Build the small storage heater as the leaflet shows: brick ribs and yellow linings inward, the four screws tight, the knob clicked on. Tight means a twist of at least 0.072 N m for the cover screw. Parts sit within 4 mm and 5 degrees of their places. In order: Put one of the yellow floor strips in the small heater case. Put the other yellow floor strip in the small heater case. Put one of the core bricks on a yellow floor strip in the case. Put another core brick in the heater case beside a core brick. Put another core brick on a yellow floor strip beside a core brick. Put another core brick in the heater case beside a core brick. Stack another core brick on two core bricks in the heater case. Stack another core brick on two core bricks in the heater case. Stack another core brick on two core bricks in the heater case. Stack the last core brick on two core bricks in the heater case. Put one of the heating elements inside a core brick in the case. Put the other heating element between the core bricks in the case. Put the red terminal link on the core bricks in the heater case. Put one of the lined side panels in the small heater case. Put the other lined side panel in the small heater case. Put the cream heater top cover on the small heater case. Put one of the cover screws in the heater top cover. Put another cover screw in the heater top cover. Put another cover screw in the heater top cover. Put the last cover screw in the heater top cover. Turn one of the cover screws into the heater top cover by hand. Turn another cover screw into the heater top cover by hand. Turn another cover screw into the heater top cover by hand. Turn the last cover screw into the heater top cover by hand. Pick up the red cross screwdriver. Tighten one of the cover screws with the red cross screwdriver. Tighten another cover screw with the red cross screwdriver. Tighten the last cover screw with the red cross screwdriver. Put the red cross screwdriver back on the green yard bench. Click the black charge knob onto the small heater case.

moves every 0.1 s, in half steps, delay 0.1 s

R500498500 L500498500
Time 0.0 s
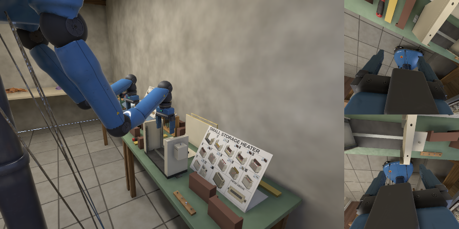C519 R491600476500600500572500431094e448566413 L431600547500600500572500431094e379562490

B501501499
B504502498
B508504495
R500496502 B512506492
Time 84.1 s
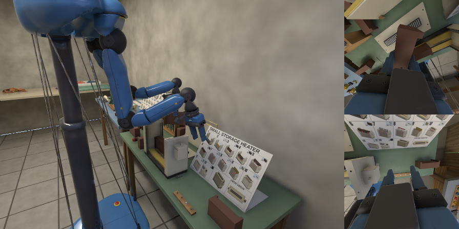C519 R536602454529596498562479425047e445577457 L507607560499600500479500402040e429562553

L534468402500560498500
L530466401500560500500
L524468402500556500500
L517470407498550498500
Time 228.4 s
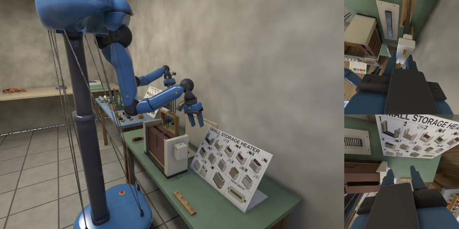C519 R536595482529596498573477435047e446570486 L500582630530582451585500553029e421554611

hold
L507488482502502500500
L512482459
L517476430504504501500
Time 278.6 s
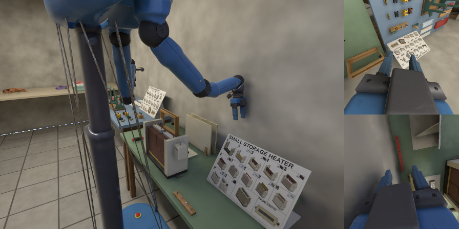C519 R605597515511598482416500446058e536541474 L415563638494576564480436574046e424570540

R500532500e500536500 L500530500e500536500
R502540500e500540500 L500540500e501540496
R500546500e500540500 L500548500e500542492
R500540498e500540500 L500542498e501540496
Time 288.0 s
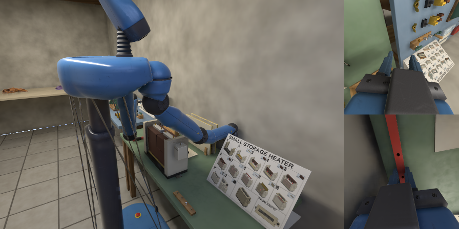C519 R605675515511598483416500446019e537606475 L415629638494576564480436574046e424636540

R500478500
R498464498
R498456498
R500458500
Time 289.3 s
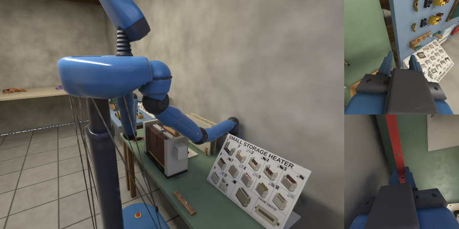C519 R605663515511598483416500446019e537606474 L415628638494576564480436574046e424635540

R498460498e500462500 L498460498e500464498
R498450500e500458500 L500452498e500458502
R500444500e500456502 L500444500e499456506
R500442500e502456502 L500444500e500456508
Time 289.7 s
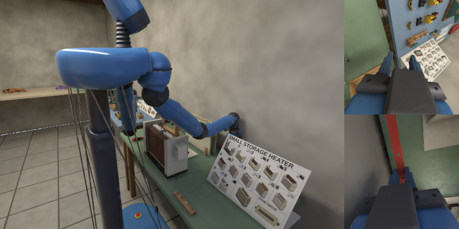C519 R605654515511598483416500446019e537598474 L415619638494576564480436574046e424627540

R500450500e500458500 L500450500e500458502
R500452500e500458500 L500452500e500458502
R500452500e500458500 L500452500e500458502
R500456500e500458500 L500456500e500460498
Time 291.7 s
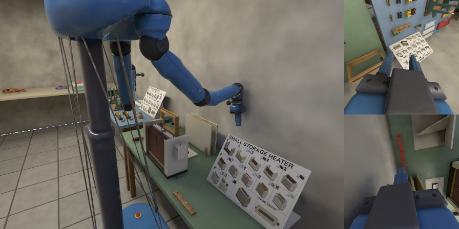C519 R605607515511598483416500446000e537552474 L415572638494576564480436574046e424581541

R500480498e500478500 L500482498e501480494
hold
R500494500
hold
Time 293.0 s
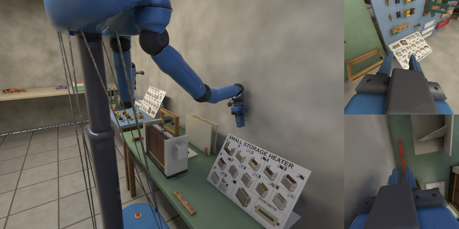C519 R608608511514596477416500446029e537546474 L415569638494576564480436574046e424576540

hold
R500494500
hold
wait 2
R500498500 L500496500
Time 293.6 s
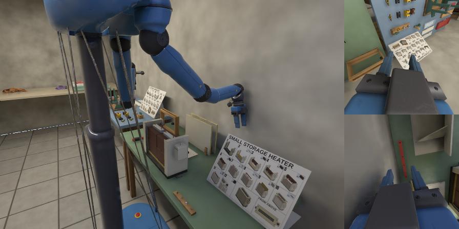C519 R608608512515596477416500446050e537546475 L415569638494576564480436574046e424576540

R500504500e498512498 L498504500e500510502
R500512500e498524498 L498514500e500520502
R500522498e498532498 L500522500e500530502
R500532500e500538498 L502530500e500536500
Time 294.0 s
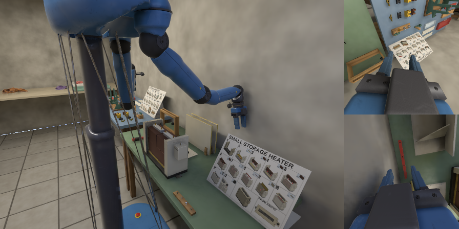C519 R608611512515596477416500446050e537549475 L415572638494576564480436574046e424578540

R500540500e500542500 L500540500e502542498
R500546500e500542500 L500546500e501544494
R500546500e500542500 L500548500e500542492
R500540500e500542500 L500542498e501542496
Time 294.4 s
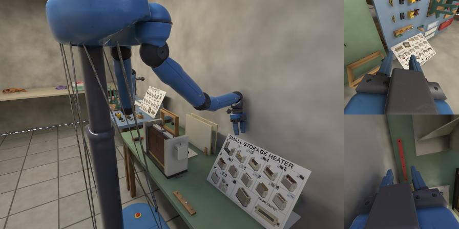C519 R608622511514596477416500446050e537557475 L415583638494576564480436574046e424587539

R500536500e500542498 L500534498e500542500
R500536500e500542498 L500534500e500540502
R500536500e500542498 L500536500e500540500
R500538500e500542498 L500538500e500540500
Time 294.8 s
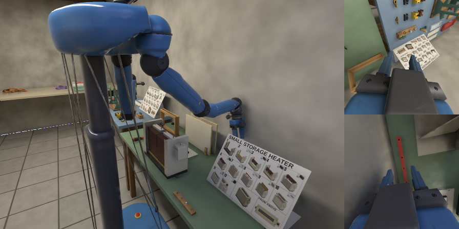C519 R608631511515596477416500446050e537566475 L415592638494576564480436574046e425596539

R500534500e500542498 L498536500e500540500
R500536500e500542498 L498536500e500540500
R500534500e500542498 L500534500e500540502
R500534500e500542498 L500534500e500540500
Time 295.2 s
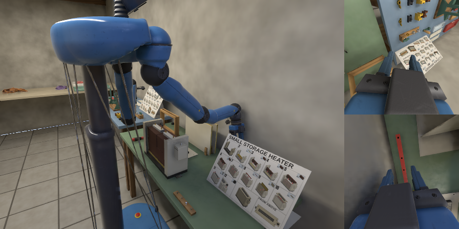C519 R608641511515596477416500446050e537576475 L415601638494576564480436574046e424606539

R500536500e500542498 L500536500e500540500
R500538500e500542498 L500538500e500542498
R500538500e500542498 L500536500e500542500
R500536500e500542498 L500534498e500540500
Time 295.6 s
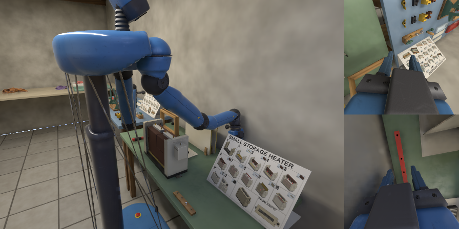C519 R608650511515596477416500446050e537585475 L415611638494576564480436574046e424615539

R500536500e500542498 L500536498e500540500
R500536500e498544498 L500538500e500542500
R500538500e500544498 L500538500e500542500
R500538500e500544498 L500538500e500542500
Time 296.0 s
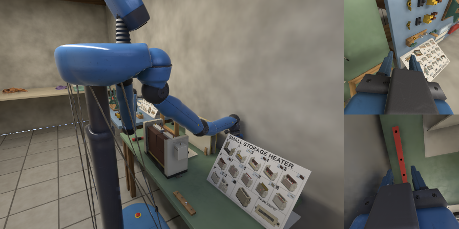C519 R608659511515596477416500446050e537594475 L415620638494576564480436574046e424624539

R500534500e498544498 L500536500e500542502
R500528500e498544498 L500528500e499540506
R500520500e498538498 L500518500e500534508
R500510500e498522498 L500510500e499520504
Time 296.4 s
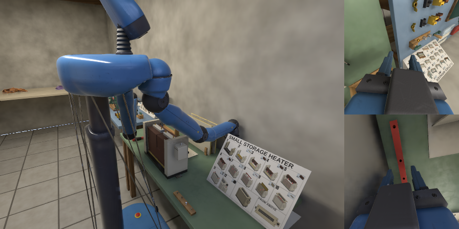C519 R608667512515596477416500446050e537604475 L415628638494576564480436574046e424634540

hold
hold
hold
hold
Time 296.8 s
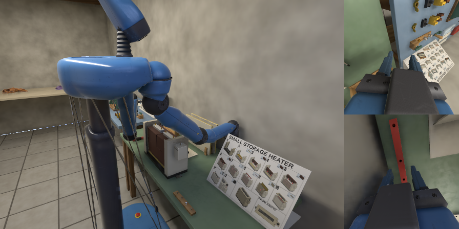C519 R608668512515596477416500446050e537607475 L415629638494576564480436574046e424636540

hold
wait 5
R498516498
R498534498
R500528500
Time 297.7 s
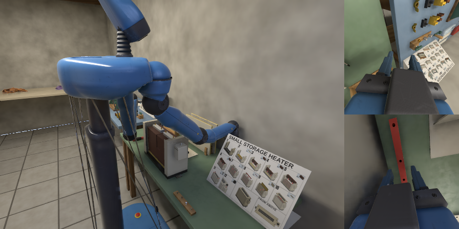C519 R608670511515596477416500446050e537606475 L415629638494576564480436574046e424636540

R502512502
hold
R500496500
R500494500500500498460
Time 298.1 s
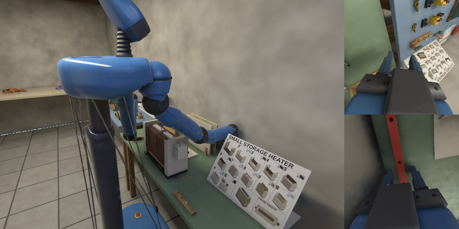C519 R608675511514596477416500446050e538605475 L415629638494576564480436574046e424636540

R500496498500500500460
R498496500500500500460
R500496500500500500460
R500496500500500500472
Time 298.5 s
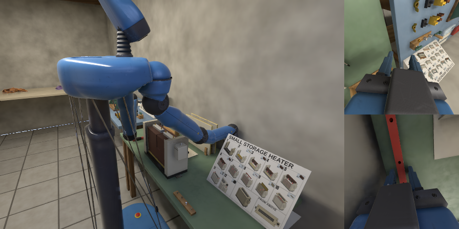C519 R608675511515596477416500446028e538606475 L415629638494576564480436574046e424636540

hold
R500494500
R500488500
R500478500
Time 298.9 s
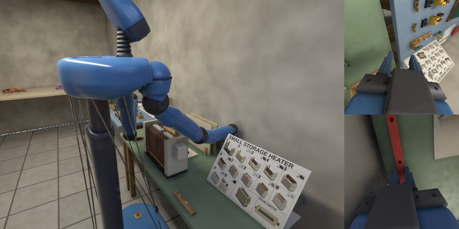C519 R608675511515596477416500446019e538606475 L415629638494576564480436574046e424636540

R500466500
R498456498
R498458498
R500466500
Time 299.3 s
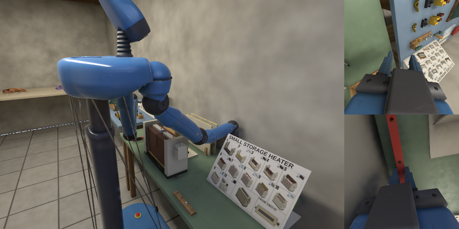C519 R607668511515596477416500446019e537607474 L415629638494576564480436574046e424636540

R500480500
R500490500
hold
hold
R500492500 L498494498
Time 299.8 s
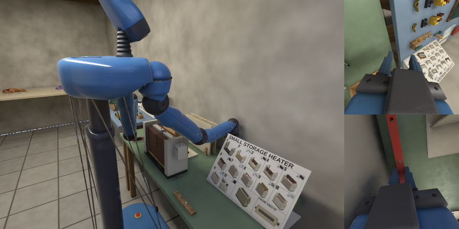C519 R608665511515596477416500446019e537607474 L415629638494576564480436574046e424636540

R500486500e500494498 L498488498e500492498
R500478500e500484498 L500478500e500482498
R500470500e500474498 L500470500e500472498
R500462498e500466498 L500462500e500466498
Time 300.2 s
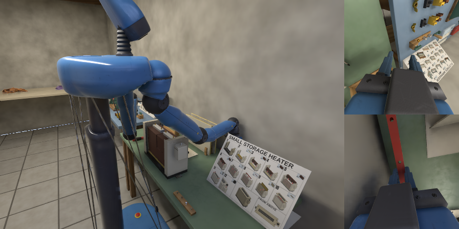C519 R608663511515596477416500446019e537605474 L415627638494576564480436574046e424634540

R500454500e500462498 L500454500e500460500
R498448500e500460498 L500448500e499458504
R498446500e500460500 L500448498e499458506
R500450500e500462498 L500450498e499460504
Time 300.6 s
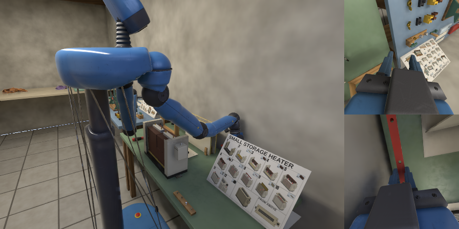C519 R608654511515596477416500446019e537597474 L415618638494576564480436574046e424626541

R500456500e500462500 L498456500e500462500
R500458500e500462498 L498458500e500462498
R500456500e500462498 L500458500e500460500
R500456500e500462498 L500458500e500460500
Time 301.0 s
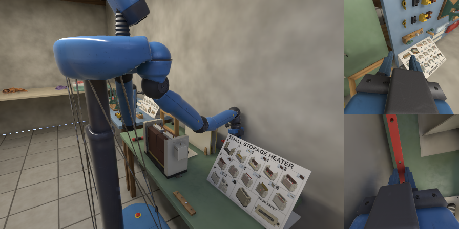C519 R608645511515596477416500446019e537588474 L415609638494576564480436574046e424617541

R500454500e500462498 L500456500e500460500
R500456500e500462498 L500456500e500460500
R500458500e500462498 L500458500e500460498
R500458498e500462498 L500460500e500462498
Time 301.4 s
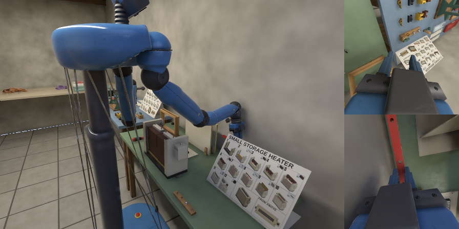C519 R608637511515596477416500446019e537579474 L415601638494576564480436574046e424608542

R500454498e500462498 L500456500e500462500
R498456500e500462498 L500454498e500460500
R498458500e500460500 L498456498e500460498
R500456500e500460500 L498456500e500460498
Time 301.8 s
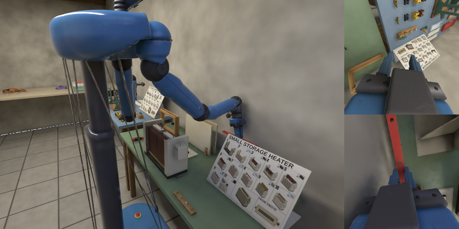C519 R608627511515596477416500446019e537571474 L415591638494576564480436574046e424600542

R500452500e500460500 L500454500e500460500
R500454500e500460500 L500458500e500460498
R500458500e500462498 L500458500e500460498
R500456500e500462498 L500456500e500460500
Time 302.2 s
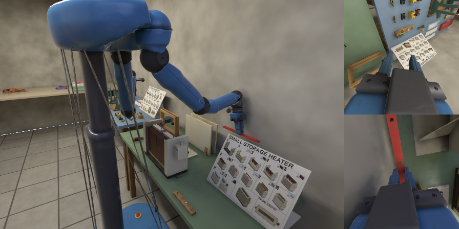C519 R608618511515596477416500446019e537562474 L415582638494576564480436574046e424591541

R500454500e500462498 L500454500e500460500
R500456500e500462498 L500458498e500460498
R500458500e500462498 L500458498e500462498
R498456500e500462498 L498458500e500462500
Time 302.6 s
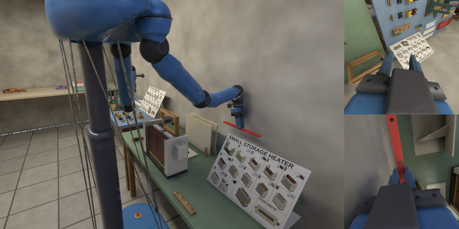C519 R608609511515596477416500446019e537553474 L415574638494576564480436574046e424582541

R498456500e500462498 L498456500e500460500
R500458500e500462498 L500458500e500460498
R500462498e500462498 L500464500e501462494
R500470498e500464498 L500472500e500466490
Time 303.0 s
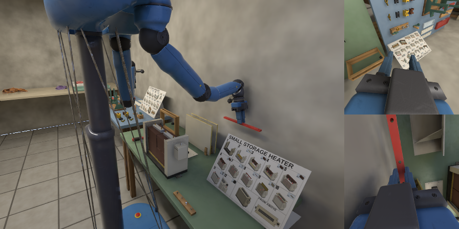C519 R608601511515596477416500446019e537544474 L415565638494576564480436574046e424573541

R500480500e500478500 L500480498e501478494
Re500492500 L500488498e500492498
hold
hold
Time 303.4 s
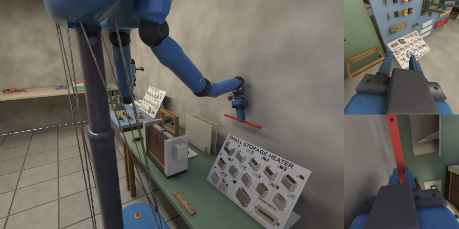C519 R608597511515596477416500446019e537539474 L415562638494577564480436574046e424568540

hold
hold
R487496505500490502500
R470502514501478504500
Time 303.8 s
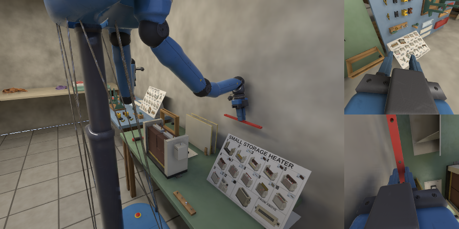C519 R608597511515596477416500446019e537539474 L415562638494576564480436574046e424568540

R445510523503464507500
R424516529504450511500
R410518530502442512500
R405514524502438512500
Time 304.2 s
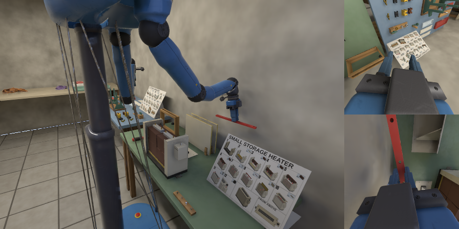C519 R596601516515597483434497425019e529547472 L415562638494576564480436574046e424568540

R401510517502436512500
R400508511504436509500
R401504505504436509500
R402500501503436507500
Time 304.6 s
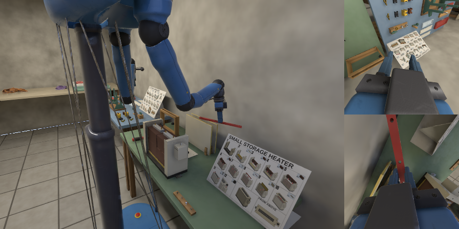C519 R575604521514599492477496403019e515558466 L415562638494576564480436574046e424568540

R401496495503436507500
R400494489503436506500
R402488480503436506500
R404484476503438506500
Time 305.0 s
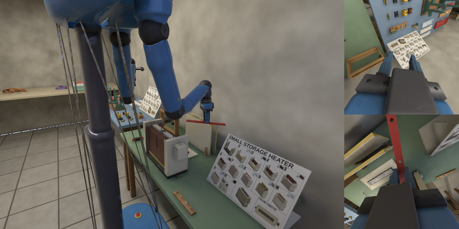C519 R553605520511599501527498404019e502565456 L415562638494576564480436574046e424568540

R407482471503438504500
R410480468504436501500
R415482472507436503500
R422484476506436501500
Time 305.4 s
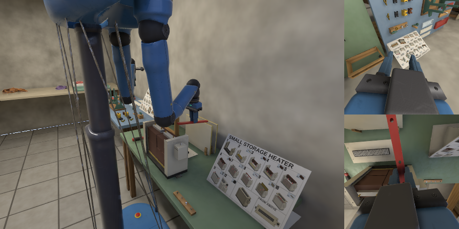C519 R532601514506599509569502428019e491569443 L415562638494576564480436574046e424568540

R428490485506436501500
R434496494506436501500
R440504505506436501500
R442512515508436500500
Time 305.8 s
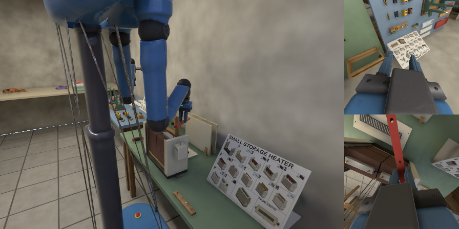C519 R515600511500599515595505470019e485570434 L415561638494576564480436574046e424568540

R446520525510438498500
R449526530510438498500
R447528533510438500500
R449526532512442500500
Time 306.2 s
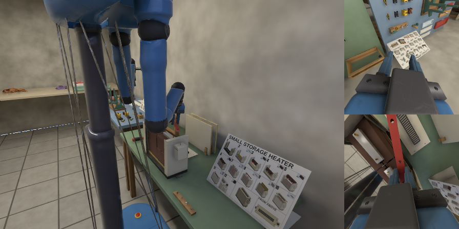C519 R503605516492598520598504519019e484570431 L415562638494576564480436574046e424568540

R460518524510456498500
R474510513508470498500
R487502507
R496498501500496500500
